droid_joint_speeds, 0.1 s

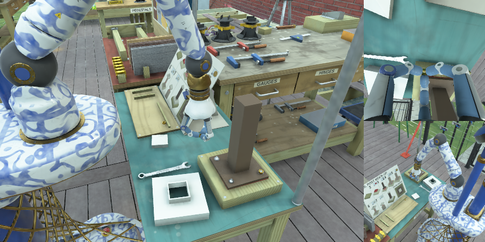R joints 7 39 4 118 -14 21 31, 471 -33 847, 4 -4 -100, 93 -37 5, 9, tips 0 -13 132, 11 6 132, -10 6 132. Torso joints 581. Base. Camera 224 -611 1349, 25 78 -57, 95 -31 -2

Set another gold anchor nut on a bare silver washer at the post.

[0.37, 0.04, -0.02, -0.19, -0.13, 0.07, -0.44, 1.00, 0.000, 0.000, 0.000, 0.000, 0.000, 0.000, 0.000, 0.000, 0.000, 0.000, 0.000, 0.000, 0.00]
